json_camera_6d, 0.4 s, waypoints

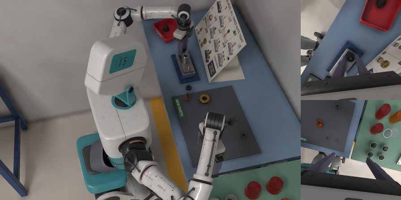R 228 224 1376, 4 59 81, 32 76 -57, 128. L 174 -269 1869, 4 59 80, 55 -69 48, 35. Base. Camera 1425, -4 -59 -81
{"right": {"position": [0.228, 0.224, 1.376], "rotation": [0.948, -0.280, 0.152, 0.316, 0.758, -0.571], "gripper": 0.128}, "left": {"position": [0.174, -0.269, 1.869], "rotation": [-0.835, -0.422, 0.354, 0.549, -0.687, 0.476], "gripper": 0.035}, "base": [0.000, 0.000, 0.000]}

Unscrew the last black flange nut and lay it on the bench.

{"right": {"position": [0.228, 0.224, 1.376], "rotation": [0.948, -0.280, 0.153, 0.316, 0.758, -0.571], "gripper": 0.128}, "left": {"position": [0.174, -0.268, 1.869], "rotation": [-0.371, -0.740, 0.562, 0.928, -0.322, 0.188], "gripper": 0.036}, "base": [0.000, 0.000, 0.000]}
